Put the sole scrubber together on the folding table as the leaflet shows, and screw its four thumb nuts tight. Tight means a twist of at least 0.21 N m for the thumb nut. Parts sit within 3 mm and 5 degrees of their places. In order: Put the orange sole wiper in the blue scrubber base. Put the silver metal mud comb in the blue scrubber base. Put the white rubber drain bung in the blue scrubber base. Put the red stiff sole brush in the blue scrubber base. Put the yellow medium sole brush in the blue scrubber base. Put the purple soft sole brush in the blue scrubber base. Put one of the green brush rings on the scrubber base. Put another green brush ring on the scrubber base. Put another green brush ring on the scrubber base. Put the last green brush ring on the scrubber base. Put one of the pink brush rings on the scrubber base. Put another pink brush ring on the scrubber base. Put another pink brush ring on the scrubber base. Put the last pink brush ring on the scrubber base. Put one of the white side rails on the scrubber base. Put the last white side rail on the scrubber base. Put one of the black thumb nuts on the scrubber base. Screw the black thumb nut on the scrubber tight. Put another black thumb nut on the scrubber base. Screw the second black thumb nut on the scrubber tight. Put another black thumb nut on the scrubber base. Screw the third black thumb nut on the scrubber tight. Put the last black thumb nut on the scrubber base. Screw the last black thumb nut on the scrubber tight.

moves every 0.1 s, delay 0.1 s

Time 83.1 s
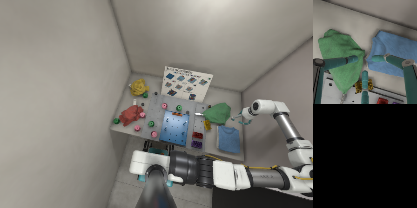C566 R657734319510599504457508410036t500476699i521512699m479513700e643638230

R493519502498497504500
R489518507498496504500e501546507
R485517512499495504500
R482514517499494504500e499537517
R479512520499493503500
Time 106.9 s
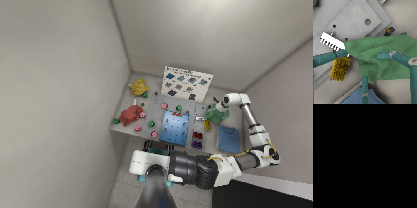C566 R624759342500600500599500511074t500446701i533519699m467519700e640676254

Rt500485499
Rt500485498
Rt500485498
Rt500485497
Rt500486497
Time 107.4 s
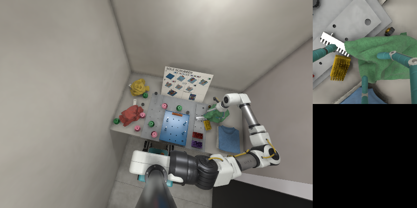C566 R624759342500600500599500511093t500418698i533519699m467519700e640676254

Rt500486496
Rt500487496
Rt500489497
Rt500492498
R499499499t500494499
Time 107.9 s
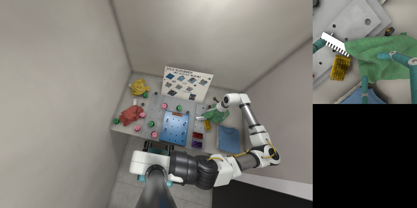C566 R624759342500600500599500511106t500398692i533519699m467519700e640676254

R499502499t500494499
R499504499t500494499
R499507499t500494498
R499508499t500493498
R499510499t500494498
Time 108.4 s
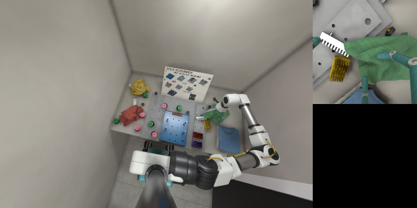C566 R624761342500600500599500511113t500388690i533519699m467519700e640677254

R499511499t500494498
R499511499t500494497
R498510499t500494497
R498508499t500495498
R498507499t500496499
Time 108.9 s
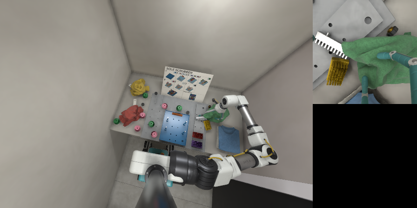C566 R624766342500600500599500511119t500379686i533519699m467519700e639678254

R498505500t500496499
Rt500495497
Rt500493496
R499499499t500494496
Rt500496498
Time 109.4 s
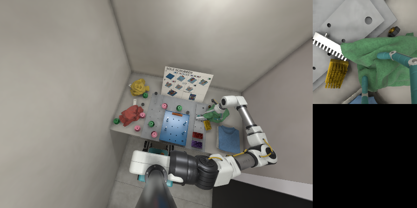C566 R624768342500600500599500511125t500369682i533519699m467519700e639679254

Rt500497498
hold
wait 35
R499501500500500501500
R500505500500500502500
R500509499500500503500
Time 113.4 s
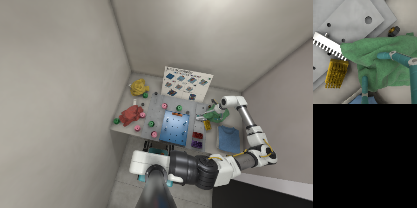C566 R624768342500600500599500511127t500366680i533519699m467519700e639680254

R500511499500500504500
R500513499500500505500
R500515499500500505500
R499514499500500505500
R499513499500500504500
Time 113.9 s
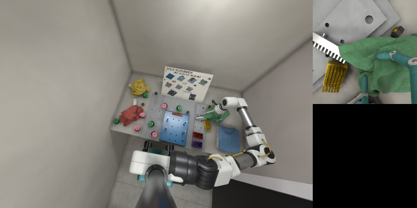C566 R624773342494600500599506511127t500366680i533519699m467519700e638682254

R499510500500500504500
R499509500499500503500
R499506500
R499504500500500502500
R499502499500500501500
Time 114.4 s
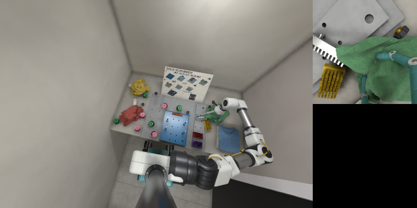C566 R624777342489599499599511511126t500366680i532518699m467519700e637684255

hold
hold
Ri499500501
Ri492496503m511494501
Ri486493499m516491498
Ri485492498m516491497
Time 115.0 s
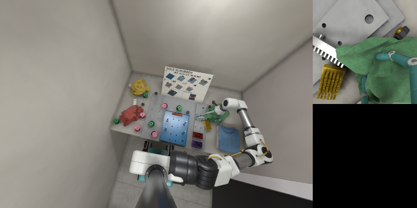C566 R624778343489599500599511511120t500366680i529516700m471516700e637684255

Ri484491497m516491496
Ri486492498m514492498
Ri487493498m513493498
Ri486493497m514493497
Ri485493496m515493496
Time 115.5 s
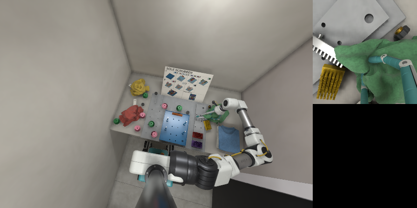C566 R624778342488599499599512511096t500366680i514506698m487505698e637684255

Ri485494496
Ri484494496
hold
hold
hold
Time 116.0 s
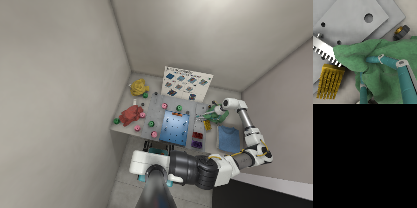C566 R624778342489599499599511511092t500366680i512502699m489502698e637684255

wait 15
R498498499500499499500
R498495499500499498500
R498492499500498497500
R498489499500498496500
R498485498501497495500
R499483498501497495500
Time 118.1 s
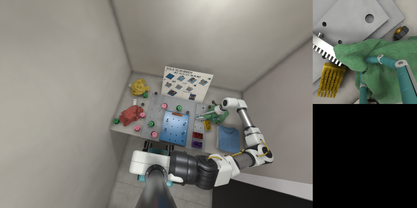C566 R624776342492600499599508513091t500366680i511502699m489501698e638682254

R498483499501497495500
R498485500501497495500
R498487500500497496500
R499489500500498497500
R499491499500498498500
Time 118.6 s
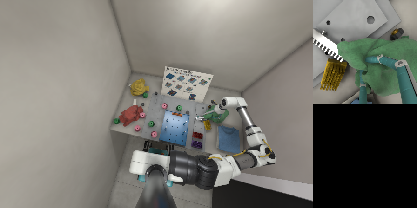C566 R624770342498600500599502517091t500366680i511501699m489501698e639680254

R499493499500499498500
hold
hold
hold
hold
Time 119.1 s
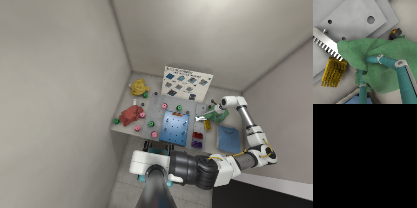C566 R624769342500600500598500518091t500366680i511501699m490500698e639679254

hold
Rt500515509
Rt500521512
Rt500521512
Rt500520509
Rt500516506
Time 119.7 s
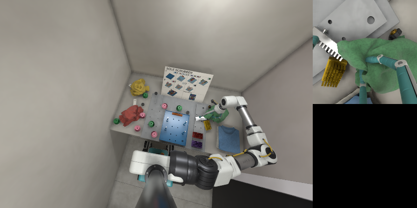C566 R624769342500600500598500518076t500388693i511501699m490500698e639679254

Rt500513504
Rt500511502
Rt500510502
Rt500510501
Rt500510501
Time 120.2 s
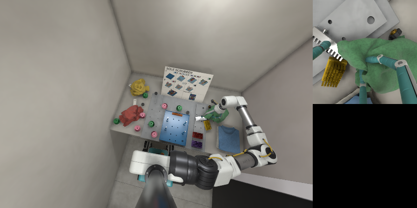C566 R624769342500600500598500518061t500411699i511501699m490500698e639679254

Rt500508500
Rt500504500
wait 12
R499499499501500499500
R498499499501500497500
R498500499501500496500
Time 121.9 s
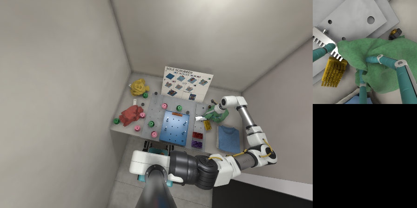C566 R624769342501600500598499518056t500419699i511501699m490500698e639679254

R497500499501500494500
R497501499501500493500
R496502499501500492500
R496502499501500493500
R496502499501500493500
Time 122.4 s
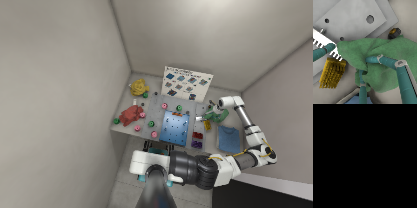C566 R624770342508600502598492518055t500419699i511501699m490500698e639680254

R497502499501500494500t500501501
R497504498501500494500t500502502
R498505498501500494500t500504503
Rt500508503
Rt500511503
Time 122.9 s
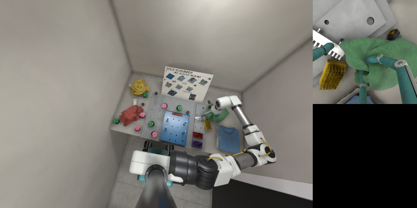C566 R624769343513599504597486518057t500416700i511501699m490500698e639680256

Rt500513503
Rt500514502
Rt500515501
hold
Rt500513501
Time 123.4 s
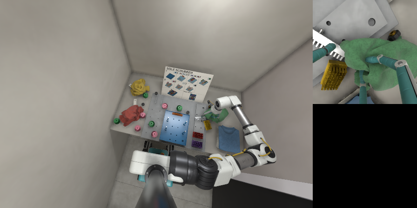C566 R623769343513599503597487518055t500420700i511501699m490500698e640680256

Rt500509501
Rt500503502
Rt500497502
R502506497500500495500t500496502
Rt500494501
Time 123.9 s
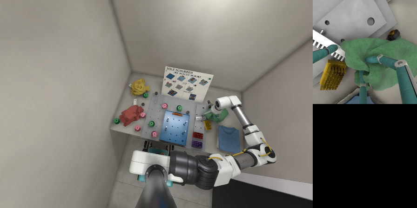C566 R624769343514599504597486518053t500423700i511501699m490500698e640680256

Rt500490500
Rt500488498
Rt500487496
Rt500486496
Rt500488498
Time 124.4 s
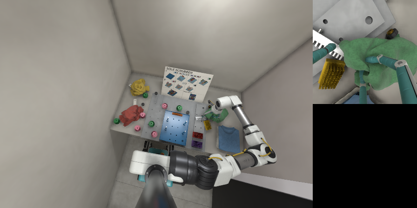C566 R624768343514599504597486518056t500418700i511501699m490500698e639680255

R496507497t500487498
Rt500486497
Rt500482495
Rt500481494
Rt500484495
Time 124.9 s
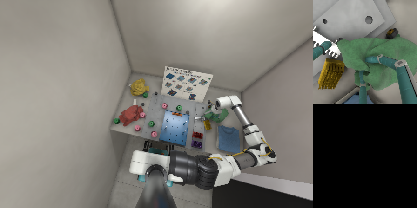C566 R624769343514599504597486518065t500405697i511501699m490500698e639680256

Rt500489497
Rt500496500
Rt500502503
Rt500506505
Rt500506505
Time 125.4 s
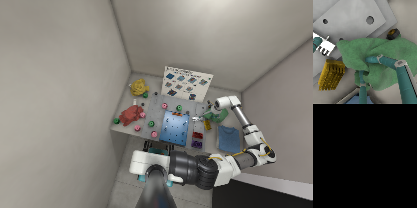C566 R623769343514599503597485518074t500392694i511501699m490500698e639680256

Rt500504503
Rt500497499
Rt500491496
Rt500487493
Rt500485491
